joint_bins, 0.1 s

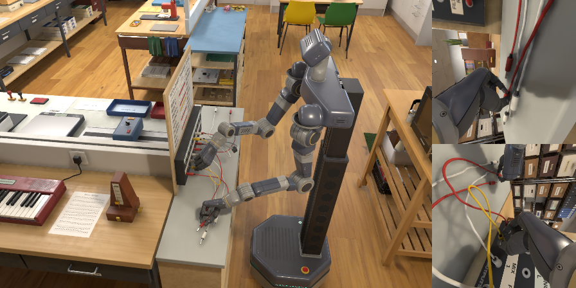R joints -18 34 -25 78 17 -53 -61, 560 140 102, 70 -1 -71, 1 100 0, 0, tips 15 37 124, 16 59 125, 7 44 70, -10 40 62, -21 39 56. L joints 42 -2 -12 98 20 -37 -77, 489 407 13, 38 61 -70, -90 42 -13, 1, tips 14 -36 123, 16 -59 124, 7 -45 63, -10 -43 56, -22 -41 51. Torso joints 664. Base. Camera 316 1390 1222, 9 -79 -61, -99 -11 -1

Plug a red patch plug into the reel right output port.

129 129 128 127 129 128 127 1 128 128 128 128 128 128 128 128 127 128 128 127 128 127 127 128 128 128 128 128 128 128 0 128 128 128 128 128 128 128 128 128 128 128 128 128 128 128 128 128 128 128
